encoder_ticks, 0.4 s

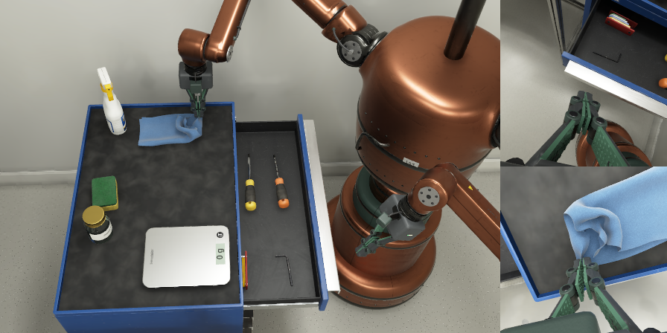R joints 24 115 -25 119 109 -72 -21, 449 -544 127, 1 0 -100, 70 -71 1, 2. L joints 62 59 -39 144 73 -94 55, 514 115 163, 35 -25 -90, -57 -82 0, 0. Torso joints 300. Camera 1183 295 1369, -45 -38 -81, -67 74 2
2323,3359,1768,3398,3286,1225,1811,2,2757,2724,1607,3685,2874,979,2669,0,300

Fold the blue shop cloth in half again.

2329,3371,1771,3401,3303,1219,1808,0,2756,2724,1607,3685,2874,980,2668,0,300
